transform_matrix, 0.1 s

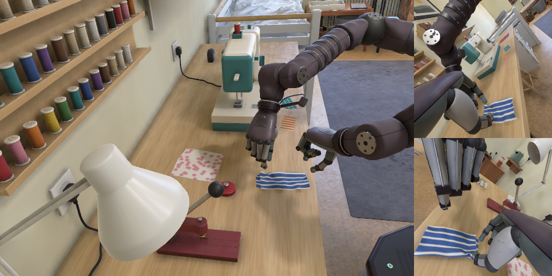R 696 51 68, 0 0 -100, 26 97 0, 11, tips 15 22 139, 15 61 141, 6 35 80, -9 32 70, -22 32 63. L 579 99 107, 32 -19 -93, -46 83 -33, 10, tips 15 -23 139, 15 -61 140, 7 -35 80, -9 -32 70, -22 -31 62. Camera 677 841 674, 20 -81 -55, -98 -19 -8
right matrix: -0.966 0.258 0.003 0.696 0.258 0.966 0.001 0.051 -0.003 0.002 -1.000 0.068; gripper: 0.011; thumb: 0.015 0.022 0.139; index: 0.015 0.061 0.141; middle: 0.006 0.035 0.080; ring: -0.009 0.032 0.070; little: -0.022 0.032 0.063
left matrix: -0.828 -0.458 0.323 0.579 -0.530 0.827 -0.186 0.099 -0.182 -0.325 -0.928 0.107; gripper: 0.010; thumb: 0.015 -0.023 0.139; index: 0.015 -0.061 0.140; middle: 0.007 -0.035 0.080; ring: -0.009 -0.032 0.070; little: -0.022 -0.031 0.062

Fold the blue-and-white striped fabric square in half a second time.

right matrix: -0.988 0.157 0.002 0.698 0.157 0.988 0.000 0.049 -0.001 0.001 -1.000 0.065; middle: 0.006 0.035 0.079; ring: -0.009 0.032 0.069
left matrix: -0.876 -0.406 0.260 0.581 -0.455 0.875 -0.166 0.093 -0.160 -0.264 -0.951 0.106; little: -0.022 -0.031 0.063
